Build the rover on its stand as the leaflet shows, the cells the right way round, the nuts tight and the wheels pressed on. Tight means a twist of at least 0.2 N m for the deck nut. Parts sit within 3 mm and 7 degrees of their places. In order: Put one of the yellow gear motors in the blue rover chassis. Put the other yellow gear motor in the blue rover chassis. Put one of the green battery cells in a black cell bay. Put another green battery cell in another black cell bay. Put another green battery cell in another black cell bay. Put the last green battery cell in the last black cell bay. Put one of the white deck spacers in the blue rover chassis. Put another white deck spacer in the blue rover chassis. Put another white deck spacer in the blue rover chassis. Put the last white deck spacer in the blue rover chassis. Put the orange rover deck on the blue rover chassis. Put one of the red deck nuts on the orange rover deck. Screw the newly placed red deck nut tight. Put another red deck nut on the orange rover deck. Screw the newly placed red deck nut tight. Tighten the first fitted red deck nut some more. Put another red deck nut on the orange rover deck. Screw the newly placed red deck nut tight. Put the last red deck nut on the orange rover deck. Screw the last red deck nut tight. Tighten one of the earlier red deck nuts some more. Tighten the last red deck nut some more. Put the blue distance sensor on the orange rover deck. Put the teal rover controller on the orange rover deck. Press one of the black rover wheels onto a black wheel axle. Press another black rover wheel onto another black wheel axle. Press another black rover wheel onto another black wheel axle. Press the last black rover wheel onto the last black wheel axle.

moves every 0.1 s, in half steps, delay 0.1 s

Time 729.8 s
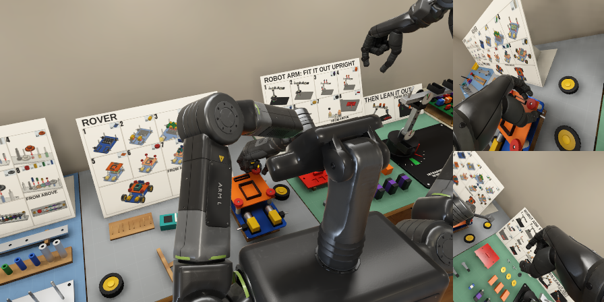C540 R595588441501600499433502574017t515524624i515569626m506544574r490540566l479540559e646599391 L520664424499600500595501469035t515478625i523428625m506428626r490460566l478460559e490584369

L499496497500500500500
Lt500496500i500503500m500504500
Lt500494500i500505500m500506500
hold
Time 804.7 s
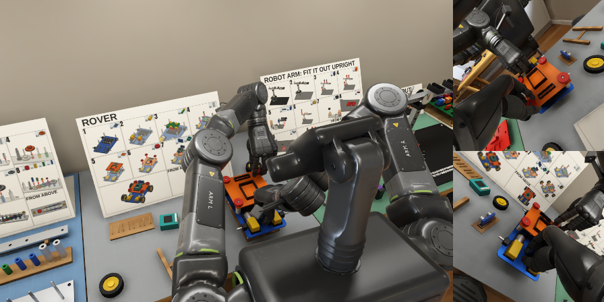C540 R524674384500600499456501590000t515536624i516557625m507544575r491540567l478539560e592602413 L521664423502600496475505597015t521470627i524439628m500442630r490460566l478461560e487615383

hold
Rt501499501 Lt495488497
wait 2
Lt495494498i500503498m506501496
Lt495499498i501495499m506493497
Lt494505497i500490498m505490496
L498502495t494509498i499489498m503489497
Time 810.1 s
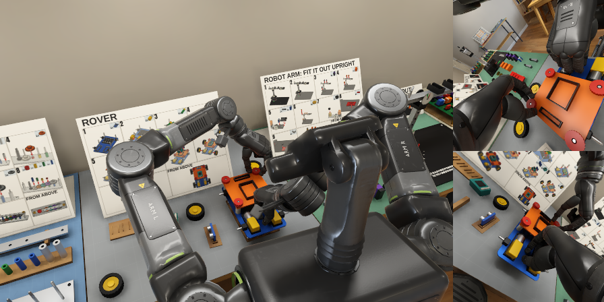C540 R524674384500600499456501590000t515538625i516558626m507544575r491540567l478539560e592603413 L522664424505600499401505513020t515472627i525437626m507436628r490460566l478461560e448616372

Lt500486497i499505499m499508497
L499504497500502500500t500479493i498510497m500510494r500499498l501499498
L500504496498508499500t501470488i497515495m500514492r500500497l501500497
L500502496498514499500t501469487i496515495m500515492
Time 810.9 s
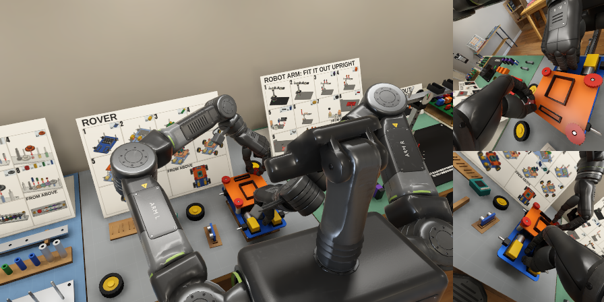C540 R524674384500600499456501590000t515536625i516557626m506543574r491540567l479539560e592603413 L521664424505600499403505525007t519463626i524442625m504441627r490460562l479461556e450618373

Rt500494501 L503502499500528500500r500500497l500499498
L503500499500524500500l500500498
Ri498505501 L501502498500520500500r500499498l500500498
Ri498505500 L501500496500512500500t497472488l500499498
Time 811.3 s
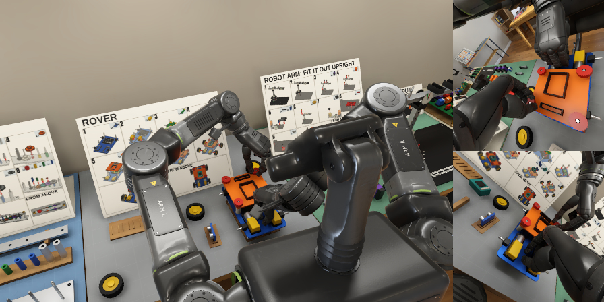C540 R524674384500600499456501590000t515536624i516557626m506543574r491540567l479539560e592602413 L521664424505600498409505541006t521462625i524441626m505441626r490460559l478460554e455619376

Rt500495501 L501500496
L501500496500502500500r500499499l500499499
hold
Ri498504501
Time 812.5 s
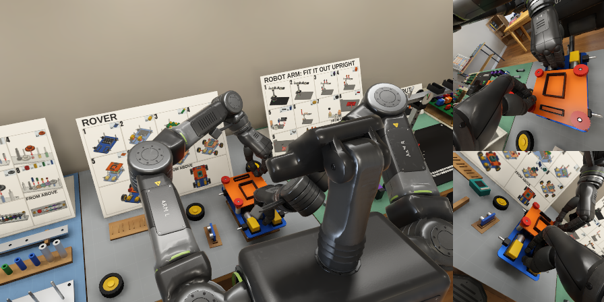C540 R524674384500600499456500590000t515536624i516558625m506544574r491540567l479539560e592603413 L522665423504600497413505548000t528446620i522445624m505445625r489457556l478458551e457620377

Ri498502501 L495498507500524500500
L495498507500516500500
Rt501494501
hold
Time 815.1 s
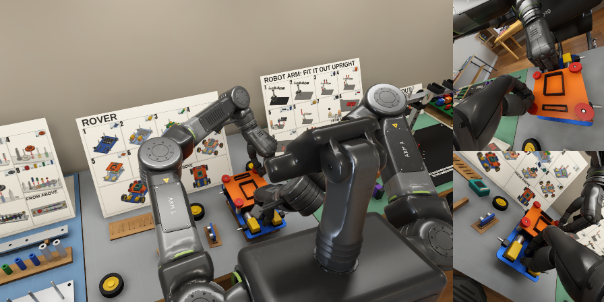C540 R524674385499600500456500590002t517533626i516556625m506544574r491540567l479539560e592603413 L524663421503600496421505561000t522445619i524441626m506451623r489457556l478458551e462619379

Ri498505501
Rt498502499 Lt496490495
Rt498501500 Lm500501499
Rt498502500
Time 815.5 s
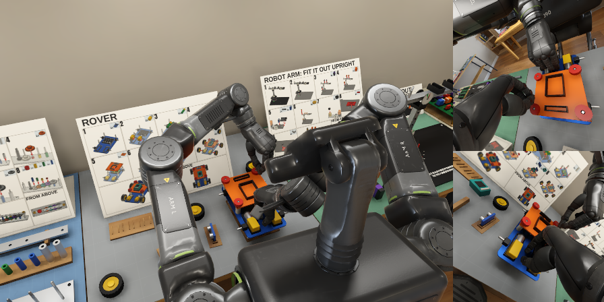C540 R524674384500600499456500590001t516535624i516558626m506544574r491540567l479539560e592603413 L523661422504600496421505561000t522445619i524441626m506456620r489457556l478458551e462618379

hold
Lt496511503i498497500m500493503
Ri499502500 Lt498514504
Rt497502499i499501500 Lt498515504m500493502
Lt499516503i498499499m499493502
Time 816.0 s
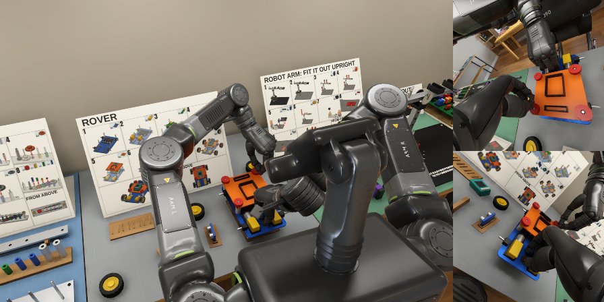C540 R524674384500600499456501590001t516536625i516559626m506544574r491540567l479539560e592603413 L523661422504600496421505561000t519454622i522439626m506450622r489457556l478458551e462618379

Lt498516503i499499500m499493502
Rt497502499 Lt498516502m499492503
Rt497502500 Lt498516501m499493502
Lt498515500
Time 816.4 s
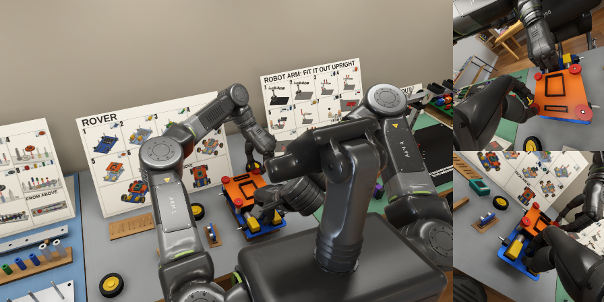C540 R524674384499600499456500590000t515537624i516558625m506544574r491540567l479539560e592603413 L523661422504600496421505561018t517472625i521437626m505442625r489457556l478458551e462618379

Lt498515499
Ri499501501 Lm500499500
Rt499499500
hold
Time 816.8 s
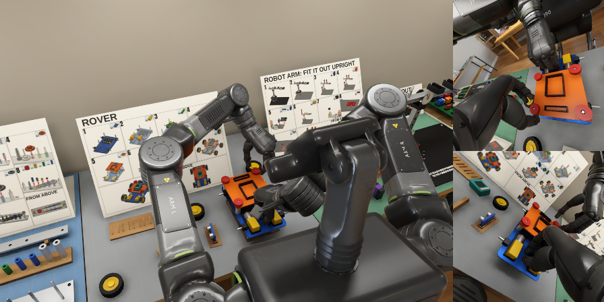C540 R524674384499600499456500590000t514538624i516558626m506544574r491540567l479539560e592603413 L523661422504600496421505561036t515488625i521437626m504438625r489457556l478458551e462618379

hold
Rt499499500i499502500 L501500498502496501500
L501500498502490501500
L498502499502480501500
Ri499502500 L498504499501472503500
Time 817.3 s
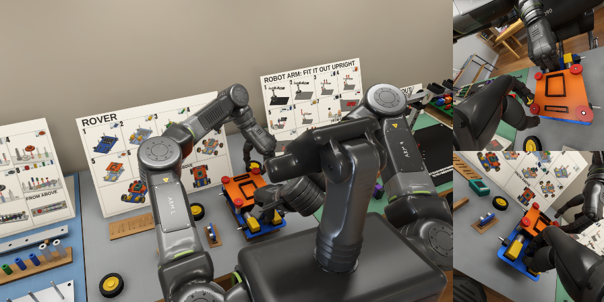C540 R524674385499600500456500590000t514537624i516557625m506544574r491540567l479539560e592603413 L523661422503600497419504559037t515490625i521437626m504438625r489457556l478458551e461618379

Rt500498501 L498504499501468503500e470490484
Ri499502501 L500504500501470503500
L500504500502480501500
L500510500
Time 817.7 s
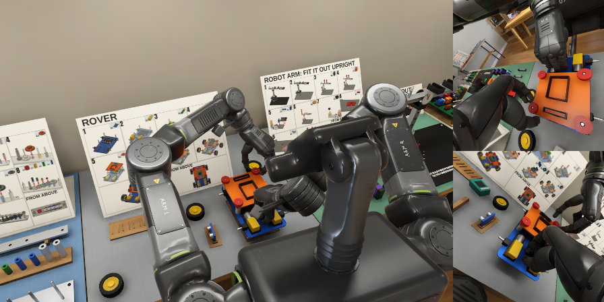C540 R524674384500600499456500590000t514538624i516558625m506544574r491540567l479539560e592603413 L523662423502600498409503542037t515490625i521437626m504438625r489457556l478458551e456616376

L499508502
Rt501497501 L498508499
L501506498
Rt501496501
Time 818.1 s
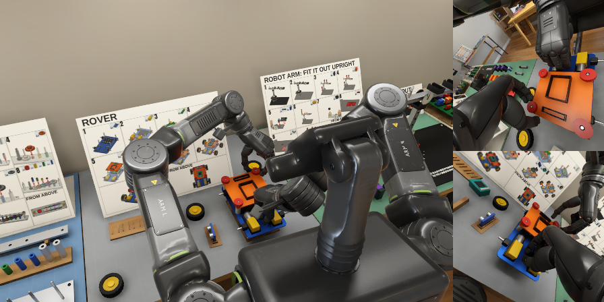C540 R524674384500600499456500590000t514537624i516557626m506544574r491540567l479539560e592603413 L523664423502600499408502539037t515490625i521437626m504438625r489457556l478458551e455617376

L498500499
L494498500
L491498501
Ri499503500 L493498502
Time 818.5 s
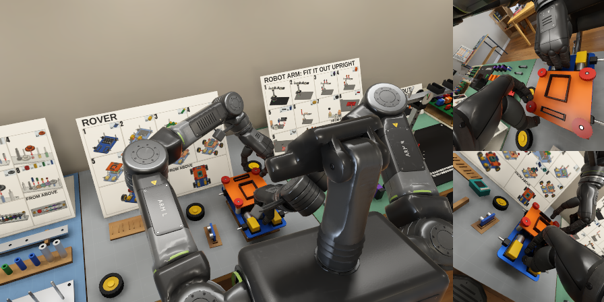C540 R524674385499600499456500590000t514537624i516557626m506544574r491540567l479539560e592603413 L523665423502600499408502539037t515490625i521437626m504438625r489457556l478458551e454618376

Rt502496501 L492498503
Rt502495501 L490498503
L490498503
Ri499502501 L490500503i500503499m500503500
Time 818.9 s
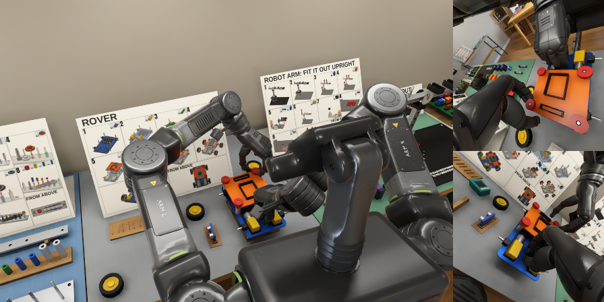C540 R524674384500600499456500590000t514538624i516558625m506544574r491540567l479539560e592603413 L522664424502600499408502539038t515490625i521437626m504437626r489457556l478458551e454618375

L490500503i500505498m500505499
Rt502494502 L490500503i499507498m500508498
Li499510497m500510496
hold
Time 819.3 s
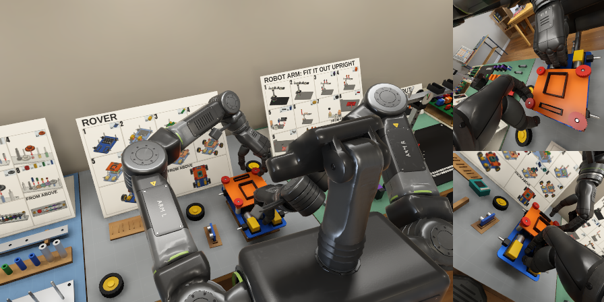C540 R524674384499600499456500590000t514537624i516557625m506544574r491540567l479539560e592603413 L521664424503600499408503539040t515490624i521435626m503435627r489457556l478458551e454618375

Rt503494502 Li499510497m501510496
Rt503493502
Lm502510496
hold
Li500509498
Rt503492502
Li500508498
Li500509498
Rt503491502 Li499510497
L489498502499504502500
L489498500500512500500i498510497
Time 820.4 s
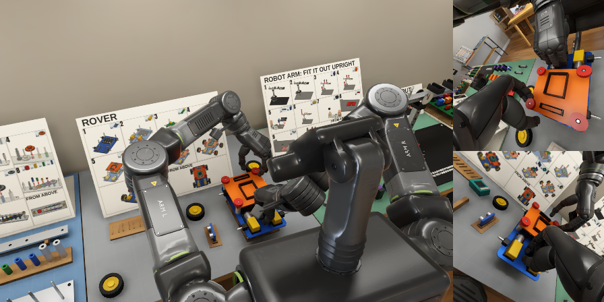C540 R524674385499600499456501590000t515537624i516557625m506544574r491540567l479539560e592603413 L521664424503600499408503539038t515490624i522436626m505436626r489457556l478458551e454619375

L489498500502520501500i498510497
L489498500502524501500
Rt503491502 L489498502501526503500e528496511
Ri499503501 L490498503499526502500i500510497
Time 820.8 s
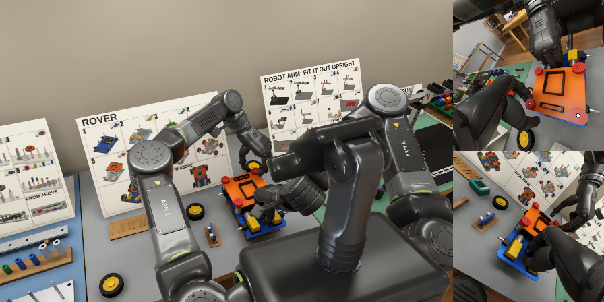C540 R524674385499600499456501590000t515537624i516557625m506544574r491540567l479539560e592603413 L521664424503600499413503550038t515490624i520437626m505437626r489457556l478458551e457619377

Rt503490502 L489498502499520502500i501510497
L489500502500510500500
Ri498504501
Li500509497m501508496
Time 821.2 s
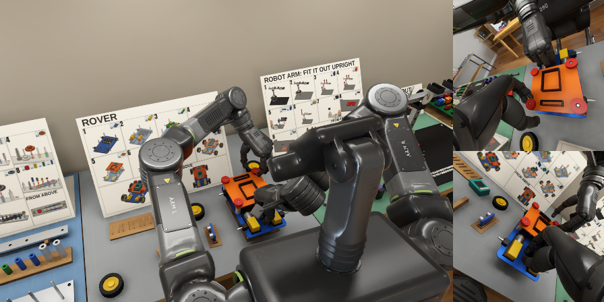C540 R524674385499600499456500590000t515536624i516557625m506544574r491540567l479539560e592603413 L521664424502600498421503561037t515490625i521437626m505438626r489457556l478458551e462619379

Rt502491502
Ri498505501
Lm500506497
hold
Lm500506498
hold
Li500509498
Ri498505501 L489498500501502503500
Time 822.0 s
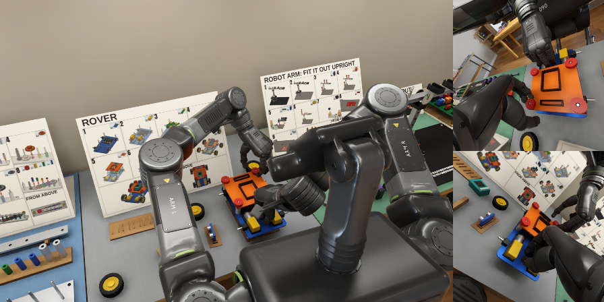C540 R524674385499600499456500590000t516536624i516557625m506544574r491540567l479539560e592603413 L521664424503600498421503561038t515490625i522437626m505437625r489457556l478458551e462620379

L489498500501506503500i500508497
Rt501492502 L489498500500512500500i499508497
L489498502500516500500
L489498502500518500500i499507498
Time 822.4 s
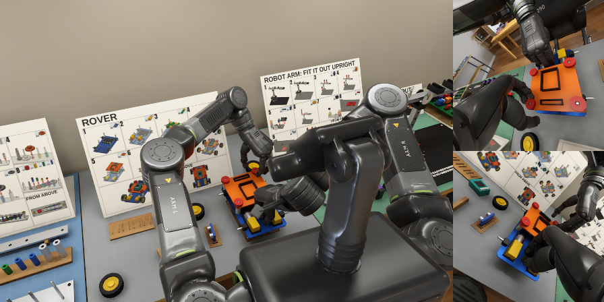C540 R524674385499600499456500590000t516536624i516557625m506544574r491540567l479539560e592603413 L521664424502600498423503564037t515490625i523438625m505437626r489457556l478458551e463620379

Ri498506501 L490498503501518503500
Rt500493502 L489496502501516503500
hold
Ri498505502 L489496502500504500500i499508498
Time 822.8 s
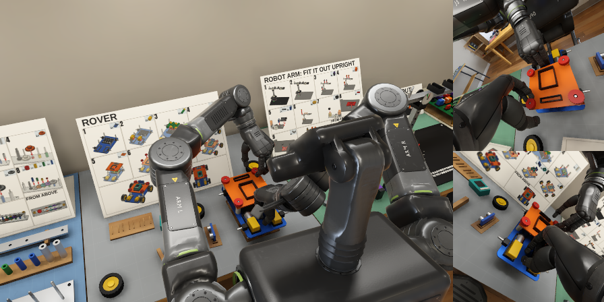C540 R524674385499600499456501590000t516536624i516558625m506544574r491540567l479539560e592603413 L521664424502600498431503573038t515490625i524437626m505437626r489457556l478458551e467620381

hold
hold
Rt500493502 L489498500i499508498
Li499507498
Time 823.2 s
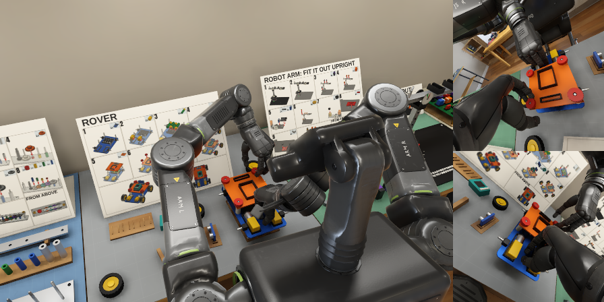C540 R524674385499600499456500590000t516536625i516557626m506544574r491540567l479539560e592603413 L521664424502600498433503574038t515490625i524437626m505437626r489457556l478458551e468620381

Lm501507497
hold
Ri499506501 Lm500506497
hold
Ri498506500
Rt499493501 L490498503499504502500i500506498
L490498503499510502500
L492498503502518501500
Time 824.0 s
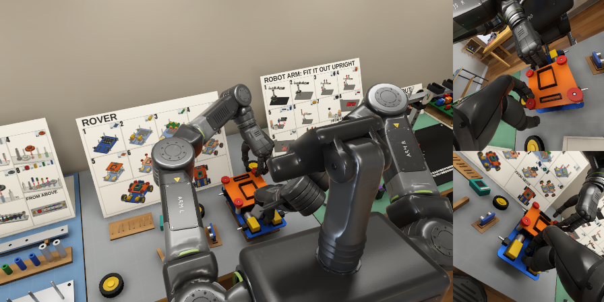C540 R524674384500600499456501590000t515537624i516559625m506544574r491540567l479539560e592603413 L521664424502600497434503575038t515490625i525437626m505436626r489457556l478458551e468620381

Rt499492502 L490498503502520501500m501507497
L490498503500520500500
Ri499504501 L493498502499520502500
L492498503500520500500m501506498
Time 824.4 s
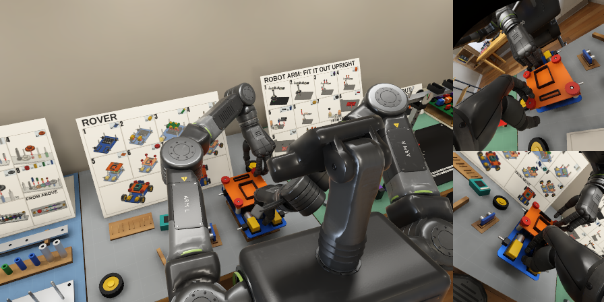C540 R524674384500600499456501590000t515537624i516559625m506544574r491540567l479539560e592603413 L521664424502600497444503583038t515490625i525437626m505436626r489457556l478458551e473621382

L492498503502522501500
Ri499503501 L490498503502516501500
L491498501501510503500
Li499507498
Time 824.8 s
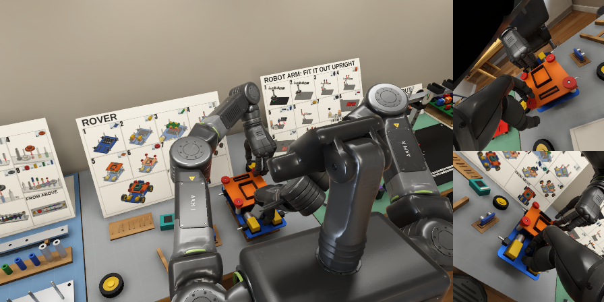C540 R524674384500600499456501590000t515537624i516559625m506544574r491540567l479539560e592603413 L521664424502600498455503589038t515490625i526437626m506436626r489457556l478458551e478621383

Rt499492501i499503501
hold
Ri499502501
hold
Lm500505498
hold
Rt498494501i499504501
hold
Rt498495501 Lt500488500i499506498m501506498
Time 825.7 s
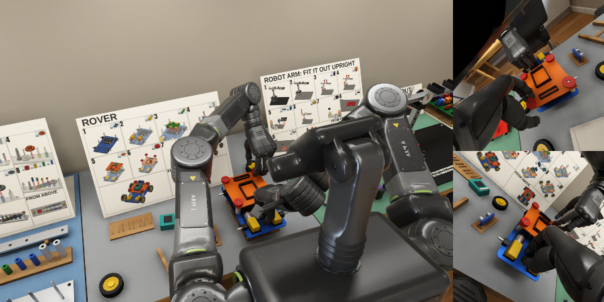C540 R524674385499600500456500590000t515535624i516557625m506544574r491540567l479539560e592603413 L521664424501600497456503590038t515490625i526437626m505436626r489457556l478458551e478621383

Lt498487501
Rt498496502 Lt498488501
Lt499488500
Lt501486499
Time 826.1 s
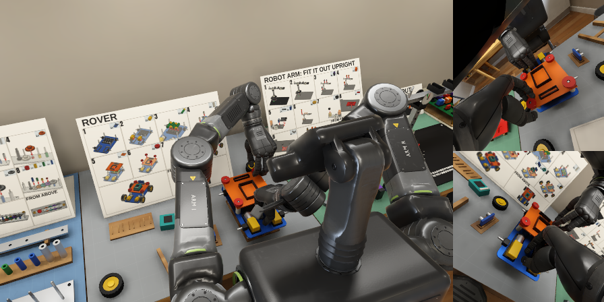C540 R524674384499600499456500590000t515536624i516558626m506544574r491540567l479539560e592603413 L521664424501600498456503590026t513477625i527438625m506436626r489457556l478458551e478621383

Rt498495501i499504501 L490498503t502488499
Rt498495501i499503501 Lt501492499e503492499
Lt502490498
Lt503485497
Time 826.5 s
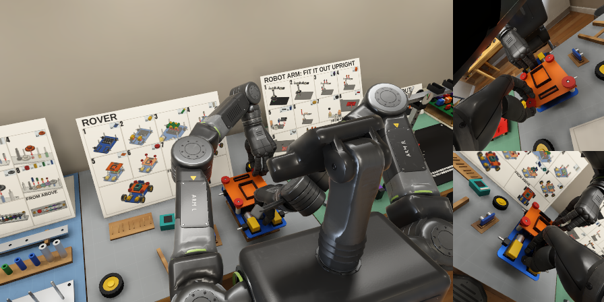C540 R524674384499600499456500590000t515536625i516558626m506544574r491540567l479539560e592603413 L521664424501600498456503590017t514468625i527437625m506435626r489457556l478458551e478621383

Lt504482495
Lt504481495
hold
hold
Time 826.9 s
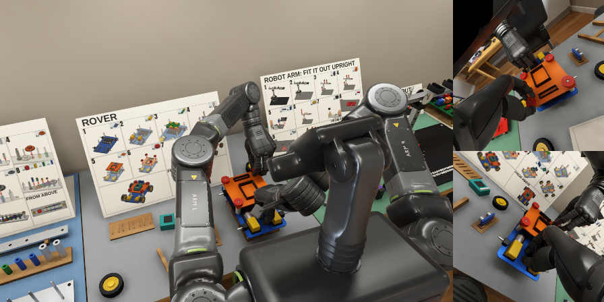C540 R524674384499600499456500590000t515536625i516557626m506544574r491540567l479539560e592603413 L521664425501600498456503590016t515465625i527436626m506433627r489457556l478458551e479620383

hold
L494498498500512500500
L496500499500524500500e537486504
L500500500499532502500e558466499
Ri499504500 L498500499499532502500e569452494
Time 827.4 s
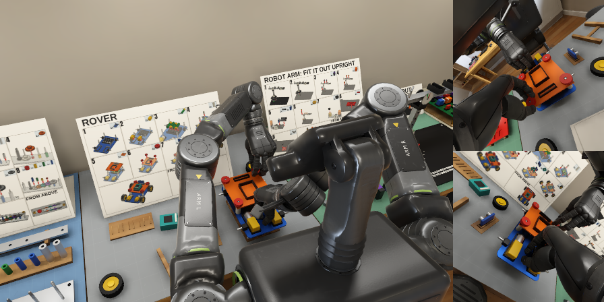C540 R524674384500600499456501590000t515536625i516557626m506544574r491540567l479539560e592602413 L521664425502600497465503593016t516465625i527435626m506433627r489457556l478458551e481620383

Rt498496500 L497500501500528500500e568456490
L496496500502520501500
L494496500502512501500e527482491
hold
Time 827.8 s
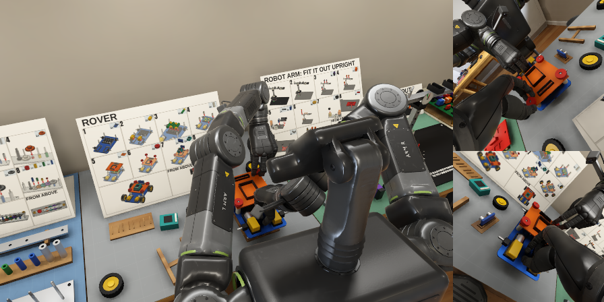C540 R524674384499600499456501590000t515536624i516558625m506544574r491540567l479539560e592603413 L521664425501600497480503598016t518465625i528434626m506434627r489457556l478458551e493612382

hold
Ri499503501
Rt498497501
hold
Ri499502502
Lt498510500i501494500m500494500
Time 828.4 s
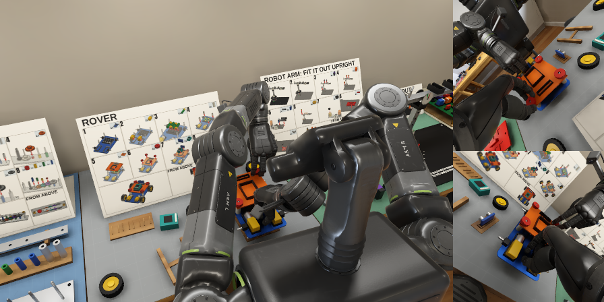C540 R524674384500600499456501590000t515536624i516558625m506544574r491540567l479539560e592603413 L521664425501600498482503598015t518464625i528435626m506433627r489457556l478458551e495611381

Rt498498501 Lt499509499i500495499m501495499
Rt498499501 Lt500508499m501495499
Lt500512499i501494500m501494499
Rt498499501i499504501 Lt499511500i501496501m500495500
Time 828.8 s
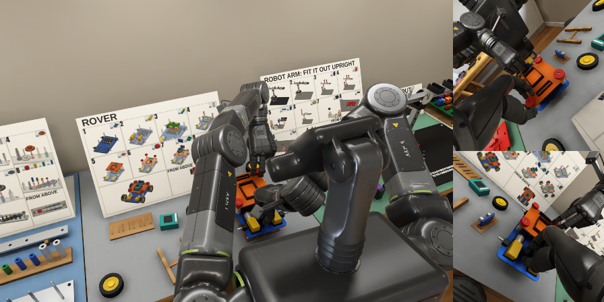C540 R524674385499600500456500590000t515535625i516557626m506544574r491540567l479539560e592603413 L520664425500600498482502598028t517472625i528430625m507428626r489457556l478458551e495610381

Ri499504500 Lt499507500i499497501m499498500
Rt498499500i499504500 Lt499501500i497499500m498501500
hold
Li497499500m498501500
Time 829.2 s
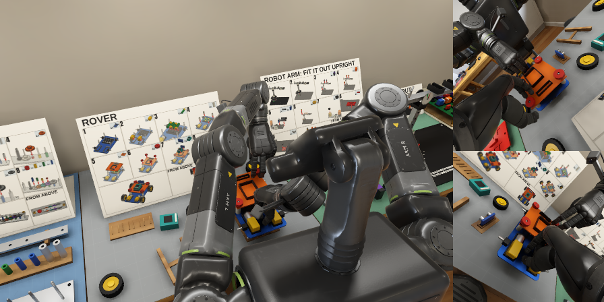C540 R524674384500600499456501590000t515537625i516558626m506544574r491540567l479539560e592603413 L521664425500600498482502598040t516480624i526426626m505425626r489457556l478458551e495611381

Lt499499500i497499500
Li497499500
Li497500500
Rt499498500
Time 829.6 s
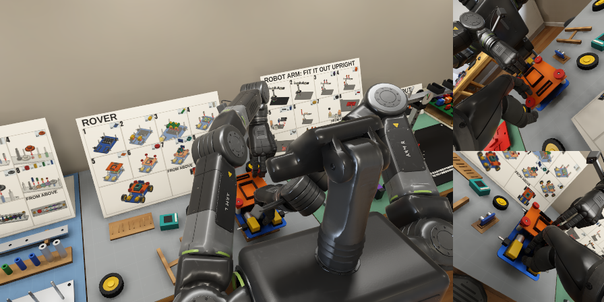C540 R524674384500600499456501590000t515536624i516558626m506544574r491540567l479539560e592603413 L521664425500600498482502598039t515479624i523425626m504425626r489457556l478458551e495611381

Lm500500499
L499498497
L499494497500496500500
Rt499499501 L500490496500492500500e485498501
L498486495500488500500
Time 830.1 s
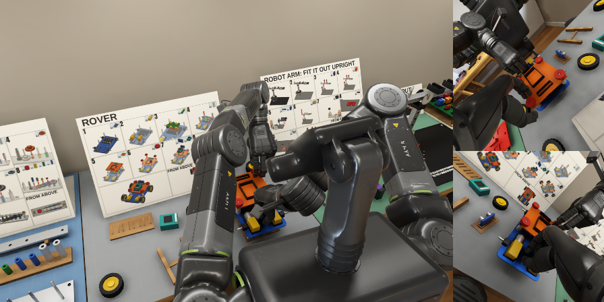C540 R524674384499600499456500590000t515536624i516558625m506544574r491540567l479539560e592603413 L521663425500600498480502598039t515479624i521425626m504425625r489457556l478458551e495610381

L492486493500486500500
Ri499502500 L485486490500484500500
L475490486501478498500e438478493
L468492483499470497500
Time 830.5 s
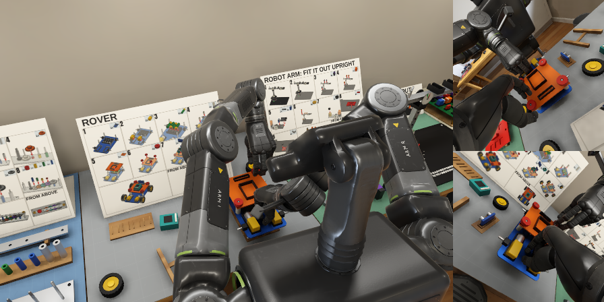C540 R524674384500600499456501590000t515537624i516559625m506544574r491540567l479539560e592603413 L519661424500600498471502596039t515479624i521425626m504425625r489457556l478458551e489608381

L460494480499466497500e408484484
L457498479498466499500
Ri500500501 L455500478498468499500e408494477
L455498478498468499500e411498474
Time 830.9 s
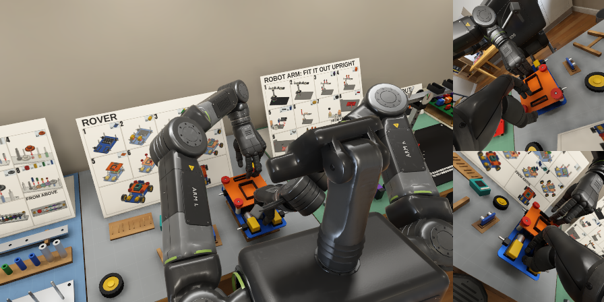C540 R524674384500600498456501590000t514537624i516559625m506544574r491540567l479539560e592603413 L512661420501600497450503587039t515479624i521425626m504425625r489457556l478458551e473604378

Rt500497500e492512505 L456500476499468497500e410508472
L456496476499468497500e416508468
L459496478498468499500e423510466
L462496481498470499500e434514470
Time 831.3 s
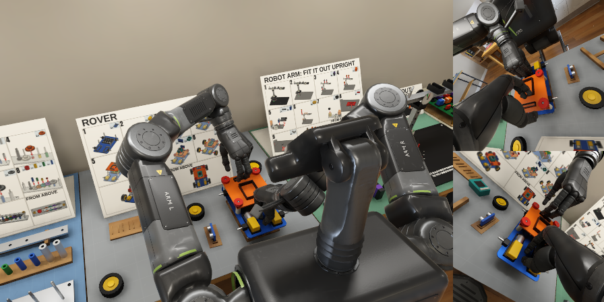C540 R524674385500600499456501590000t514535624i516557626m506544574r491540567l479539560e592603413 L503660416503600497433504574039t515479624i521425626m504425625r489457556l478458551e456604372

L473500487498478499500
Rt501500501 L483496494500486500500e469514486
L493498495500494500500
hold
